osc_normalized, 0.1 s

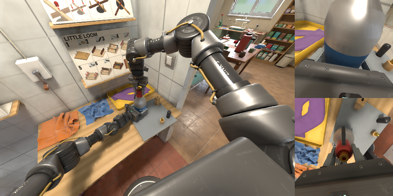R 609 -164 228, 0 0 -100, -67 -74 0, 46. L 616 -175 65, 46 -87 -17, -89 -46 0, 92. Base. Head -22 45. Camera 126 -30 668, 66 -26 -70, -37 -93 0

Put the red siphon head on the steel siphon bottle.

[0.003, -0.001, -0.008, 0.000, 0.000, 0.000, 0.35, 0.000, 0.000, 0.000, 0.000, 0.000, 0.000, -0.45, 0.000, 0.000, 0.000, 0.000, 0.000]
